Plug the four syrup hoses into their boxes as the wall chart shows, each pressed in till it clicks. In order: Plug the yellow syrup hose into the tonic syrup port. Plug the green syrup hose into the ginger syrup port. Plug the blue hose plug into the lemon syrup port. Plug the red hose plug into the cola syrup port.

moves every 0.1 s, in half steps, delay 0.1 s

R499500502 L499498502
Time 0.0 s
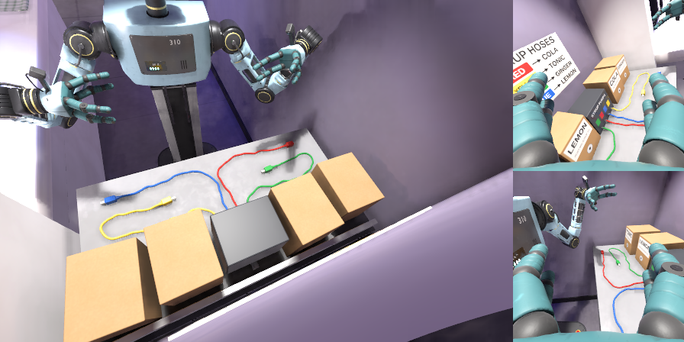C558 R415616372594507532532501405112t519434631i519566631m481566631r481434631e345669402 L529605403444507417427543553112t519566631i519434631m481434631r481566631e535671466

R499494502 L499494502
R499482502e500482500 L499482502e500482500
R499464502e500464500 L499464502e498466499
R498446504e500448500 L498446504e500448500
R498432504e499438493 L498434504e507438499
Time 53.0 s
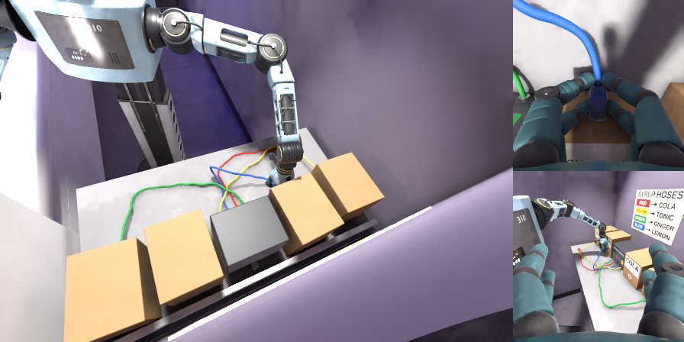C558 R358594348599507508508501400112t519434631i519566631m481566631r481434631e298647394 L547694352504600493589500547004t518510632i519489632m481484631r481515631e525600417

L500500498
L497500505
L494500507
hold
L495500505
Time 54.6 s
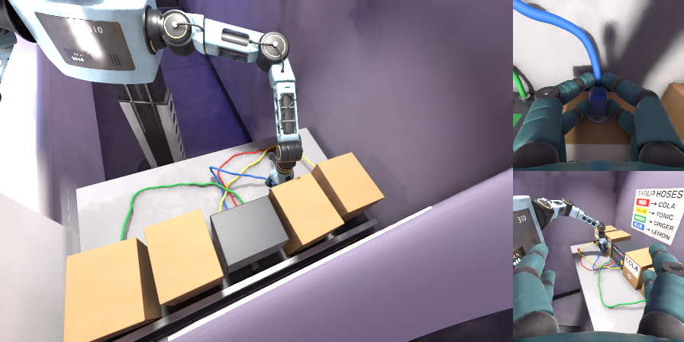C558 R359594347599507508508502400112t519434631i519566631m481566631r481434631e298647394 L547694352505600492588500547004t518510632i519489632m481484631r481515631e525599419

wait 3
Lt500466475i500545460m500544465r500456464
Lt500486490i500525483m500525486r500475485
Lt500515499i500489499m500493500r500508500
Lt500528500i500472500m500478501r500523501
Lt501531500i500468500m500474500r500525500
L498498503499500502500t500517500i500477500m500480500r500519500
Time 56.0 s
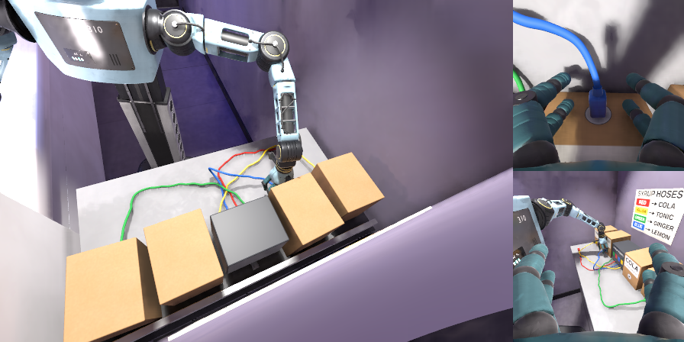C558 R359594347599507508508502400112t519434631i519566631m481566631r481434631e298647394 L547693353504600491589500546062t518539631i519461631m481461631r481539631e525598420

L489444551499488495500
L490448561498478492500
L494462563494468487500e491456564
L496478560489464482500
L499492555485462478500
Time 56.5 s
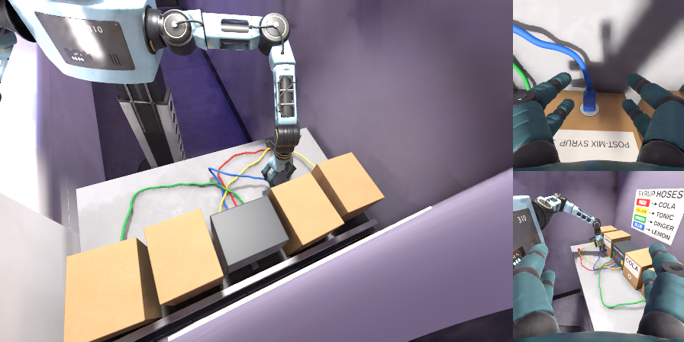C558 R359594347599507508508502400112t519434631i519566631m481566631r481434631e298647394 L546684362511599490582497557061t518539631i519461631m481461631r481539631e524588432

L501500551482462476500
L502502549479462476500
L503502552480460479500
L503502555479458484500
L505502556481458489500
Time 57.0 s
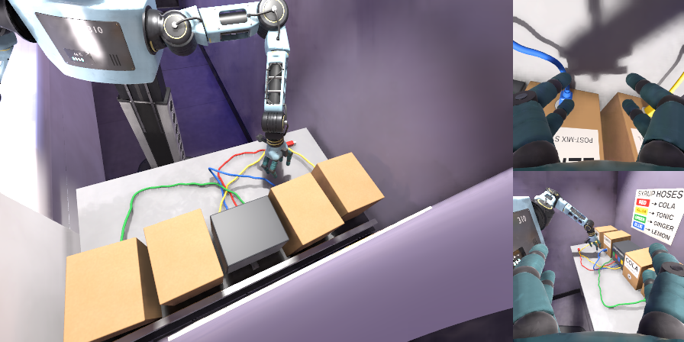C558 R359594347599507508508502400112t519434631i519566631m481566631r481434631e298647394 L547684372530594483563494578061t518539631i519461631m481461631r481539631e521582440

L506500559483456497500
L509498561486454501500
L509498561488452505500e486492533
L511500562488452505500e486496533
L511500562490452506500e485496535
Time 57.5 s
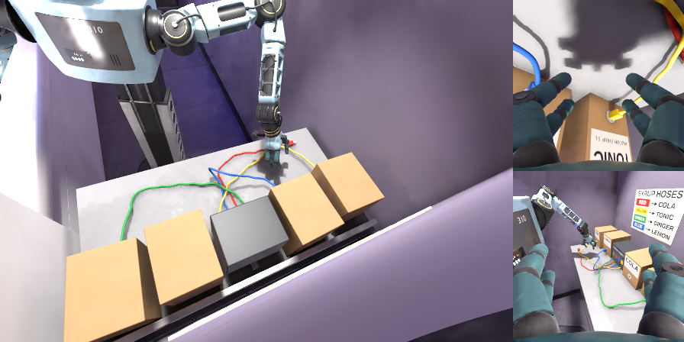C558 R359594347599507508508502400112t519434631i519566631m481566631r481434631e298647394 L549684384537591484535502594061t518539631i519461631m481461631r481539631e518580447

L511502562490452506500
L512502560491452508500
L514502561494452510500
L515502559495452513500
L516504557498452512500
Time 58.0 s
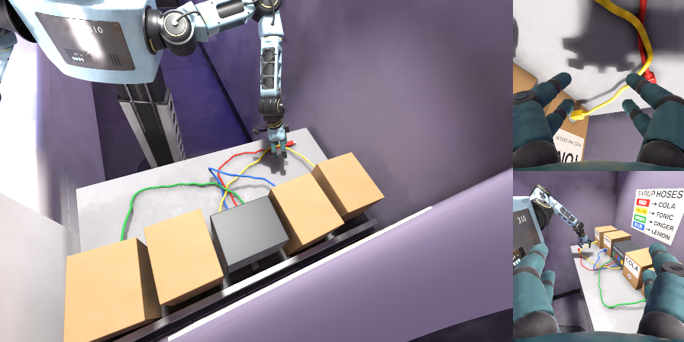C558 R359594347599507508508502400112t519434631i519566631m481566631r481434631e298647394 L551685396536593491502509600061t518539631i519461631m481461631r481539631e515578452

L516506557496452511500
L515508559496454507500
L515508559495456504500
L515510559495464501500e489500519
L514510561496472500500e487502523
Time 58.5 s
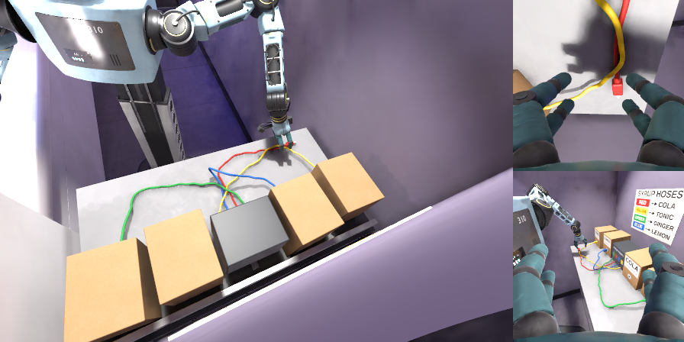C558 R359594347599507508508502400112t519434631i519566631m481566631r481434631e298647394 L554687408532595499470511595061t518539631i519461631m481461631r481539631e514578455

L512508555497482498500
hold
L502502520
hold
L499500502
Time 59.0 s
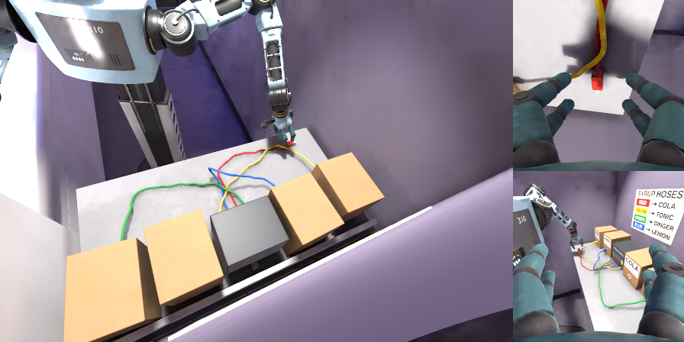C558 R359594347599507508508502400112t519434631i519566631m481566631r481434631e298647394 L556688416533594500460514591061t518539631i519461631m481461631r481539631e512578457

hold
hold
hold
L497498501
hold
hold
L497500501
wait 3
L529506510502500508500t500495500i500505500m500505500r500495500
L560514516504498516500t500488500i500512500m500512500r500488500
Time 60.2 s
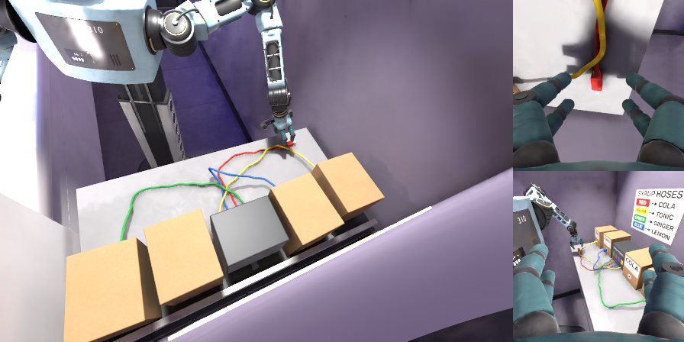C558 R359594347599507508508502400112t519434631i519566631m481566631r481434631e298647394 L556688416533594500460513591061t518539631i519461631m481461631r481539631e512578457

L583524520506498526500t500488500i500512500m500512500r500488500e535534455
L583534515505498531500t500491499i500515498m500515498r500485498e536558456
L560546509505498528500t500497500i500504500m500504500r500496500e532560456
L533554503504498521500t500489497i500516496m500516496r500484496e529556454
L507552500t500500501i500498501m500498501r500502501
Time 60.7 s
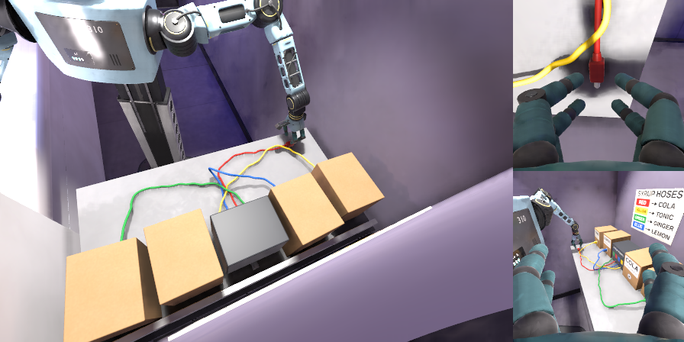C558 R359594347599507508508502400112t519434631i519566631m481566631r481434631e298647394 L570695419515599505458502591033t518525631i519476630m481476630r481524630e519587448

L493544496t500503501
L477530492
L468518487
L464508486i500498500
L466502487
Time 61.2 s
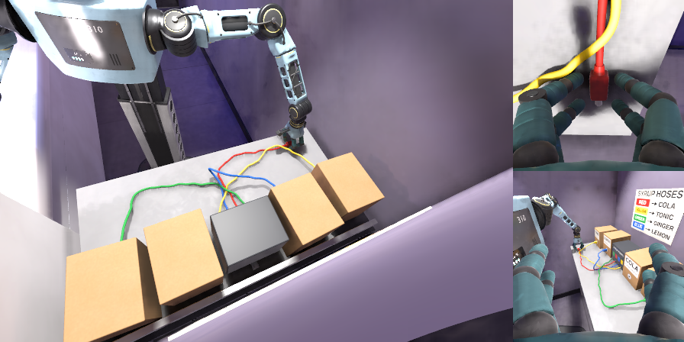C558 R359594347599507508508502400112t519434631i519566631m481566631r481434631e298647394 L567703417512599506457500590035t518526631i519475631m481475631r481525631e521590444

L476500493
hold
hold
hold
hold
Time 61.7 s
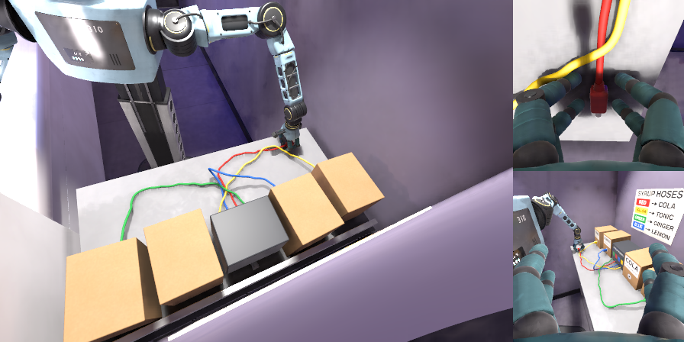C558 R359594347599507508508502400112t519434631i519566631m481566631r481434631e298647394 L564703416512599506457500590037t518526631i519473631m481474631r481526631e521589444

L495498501t500495500i500505500m500505500r500495500
hold
Lt500495500i500505500m500505500r500495500
L496498500t500495500i500506500m500505500r500495500
Lt500495500i500506500m500505500r500495500
Lt500495500i500506500m500505500r500495500
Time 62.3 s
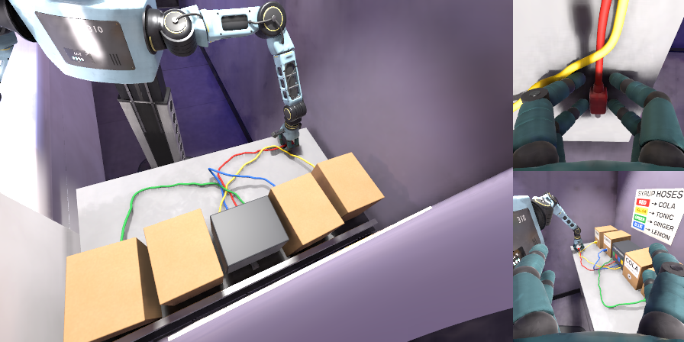C558 R359594347599507508508502400112t519434631i519566631m481566631r481434631e298647394 L564703416512599506457500590022t518518631i519479631m481481631r481519631e521589444

Lt500495500i500506500m500505500r500494500
Lt500495500i500506500m500500499r500500499
Lt500495500i500506500m500500499
Lt500495500i500506499r500500499
Lt500495500i500506500
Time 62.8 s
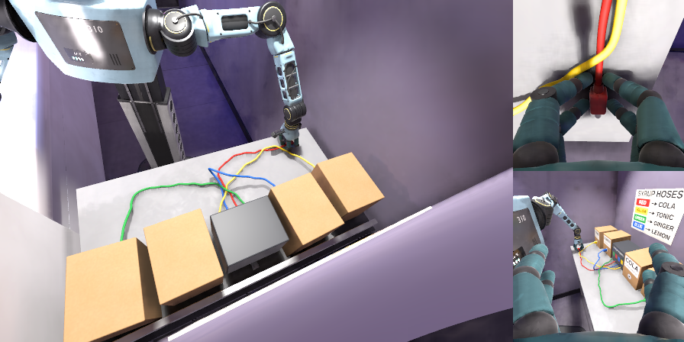C558 R359594347599507508508502400112t519434631i519566631m481566631r481434631e298647394 L564703415512599506457500590007t518511631i519487631m481481631r481518631e521589444

Lt500494500i500506500m500500501
Lt500494499
Lt500496498i500504498m500502499r500498499
Lt500482491i500525487m500524490r500477491
Lt500470481i500542469m500541474r500460475
Lt500463471i500549453m500548459r500453460
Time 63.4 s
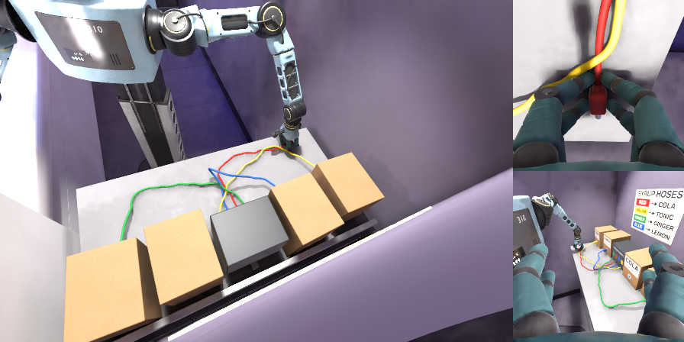C558 R359594347599507508508502400112t519434631i519566631m481566631r481434631e298647394 L563703415512599506457500590005t518509632i519488632m481483631r481516630e521589444

Lm500548460r500453461
Lr500454461
L493490512i500549454
L487480527
L474460541500502500500
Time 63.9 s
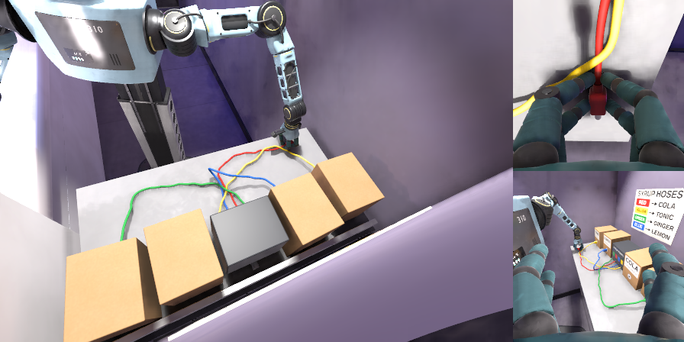C558 R359594347599507508508502400112t519434631i519566631m481566631r481434631e298647394 L563702417512599506457500590005t519510632i519489632m481484631r481515630e520587445

L462440547
L446416534500508500500
L431400511498514499500
L420396479499526495500
L412404452499534490500e448434539
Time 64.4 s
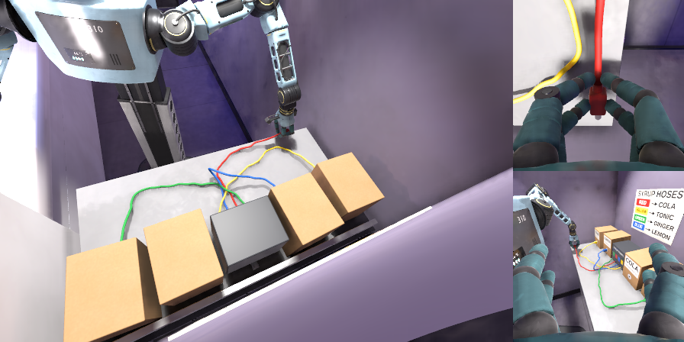C558 R359594347599507508508501400112t519434631i519566631m481566631r481434631e298647394 L553686422514599504463501593005t518510632i519489632m481484631r481515630e511574456

L405424432497542485500
L402448421497544482500
L403470412493546480500
L407488405493546480500
L417496395491548483500e526530483
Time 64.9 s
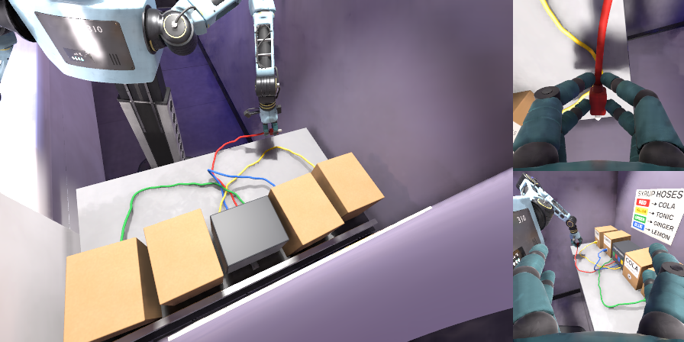C558 R359594347599507508508502400112t519434631i519566631m481566631r481434631e298647394 L534676406527596497493505600005t519510632i519489632m481484631r481515630e507567459

L427500385492548486500e540544470
L432500376491548492500
L432500374493548496500
L423500377495546501500
L413500381495546501500
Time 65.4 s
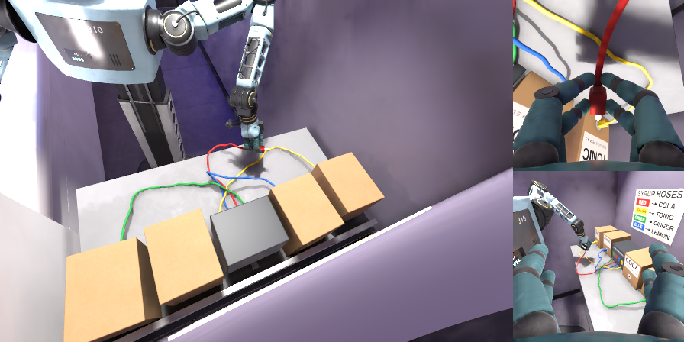C558 R359594347599507508507502400112t519434631i519566631m481566631r481434631e298647394 L520676381529594483526509596005t519510632i519489632m481484631r481515630e516577449

L404498390495544504500
L397498395495542504500
L389498404497542505500
L382498412499542506500
L375496424502544508500
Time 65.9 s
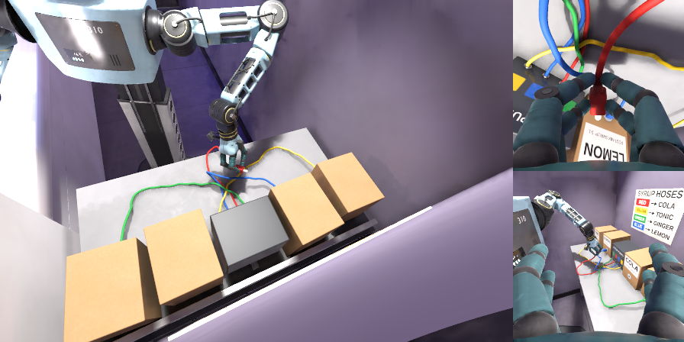C558 R359594347599507508507502400112t519434631i519566631m481566631r481434631e298647394 L500676360520594474553512584005t519510632i519489632m481484631r481515630e524589432

L370496433508544509500
L369496444516544509500
L370500449521544507500
L377510448523544504500e473572370
L385524443522546501500
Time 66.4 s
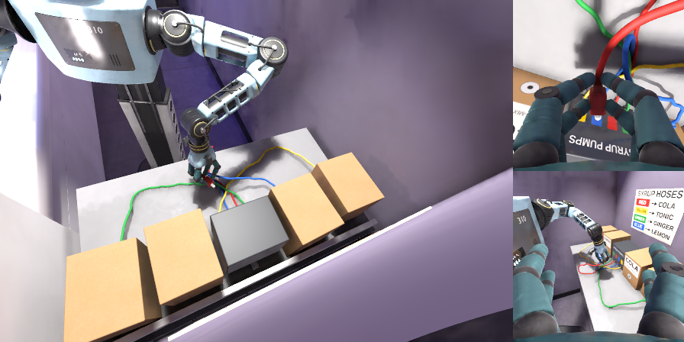C558 R359594347599507508507502400112t519434631i519566631m481566631r481434631e298647394 L474676347507598481576507565005t519510632i519489632m481484631r481515630e523604409

L397544434517544498500
L405560428514540496500
L421570425508530498500
L436568427503520499500
L462558434500512500500
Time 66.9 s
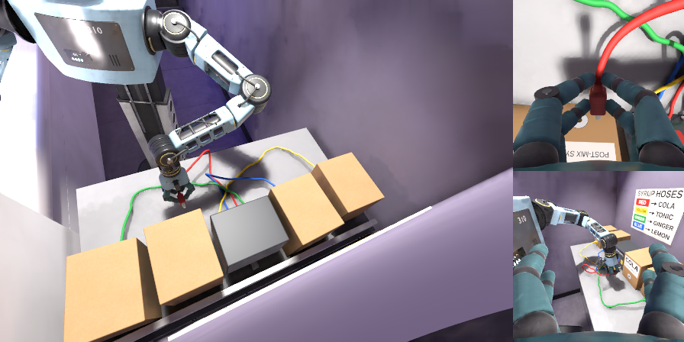C558 R359594347599507508507502400112t519434631i519566631m481566631r481434631e298647394 L456687332505599489590500544005t519510632i519489632m481484631r481515630e511617386

L482544443
L497528461
hold
L504506493
hold
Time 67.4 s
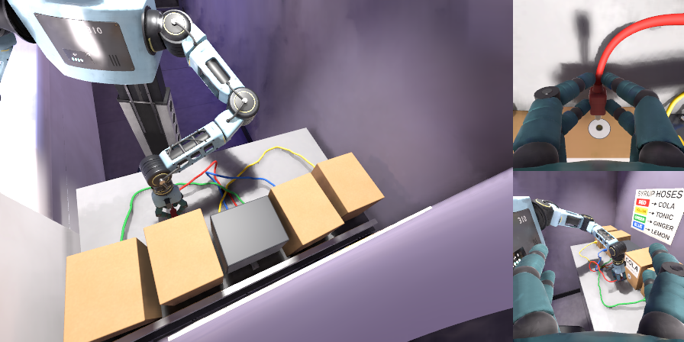C558 R359594347599507508508502400112t519434631i519566631m481566631r481434631e298647394 L453693324505599489591500541005t519510632i519489632m481484631r481515630e506620381

hold
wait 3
L503500502
hold
hold
hold
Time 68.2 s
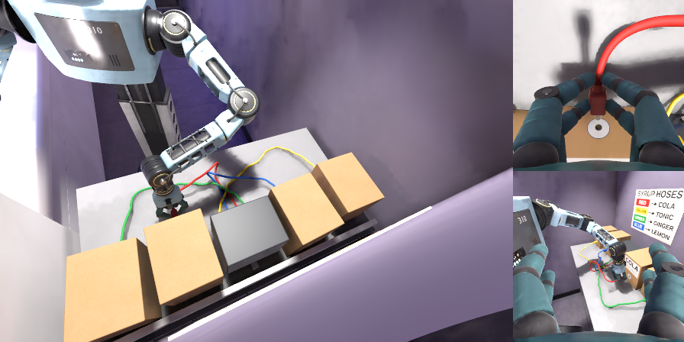C558 R359594347599507508508502400112t519434631i519566631m481566631r481434631e298647394 L454693324505599489591500541005t519510632i519489632m481484631r481515630e506620381

L508500491502500501500
L513500477505500503500
L518500469507500504500
L517500470
L515500474503500502500
L512498479
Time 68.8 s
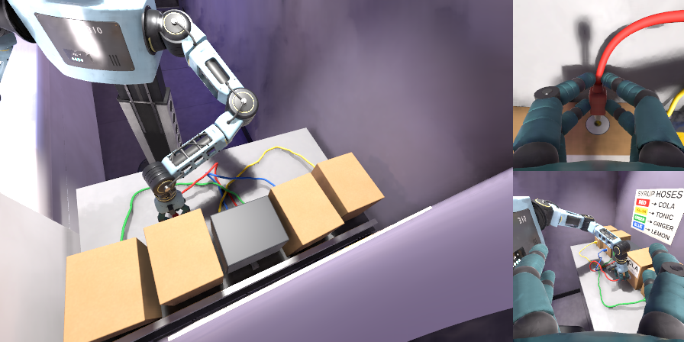C558 R359594347599507508508502400112t519434631i519566631m481566631r481434631e298647394 L456694320503600492591500541005t519510632i519489631m481484631r481515630e504620379

L509498480
L509498480
L511500481
L512500479
L512500475
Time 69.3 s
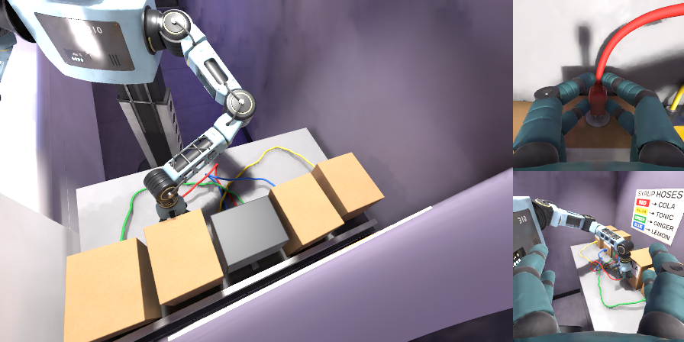C558 R358594347599507508508501400112t519434631i519566631m481566631r481434631e298647394 L458693316503600493591500541005t519510632i519489631m481484631r481515630e503620377

L512500475
hold
hold
hold
hold
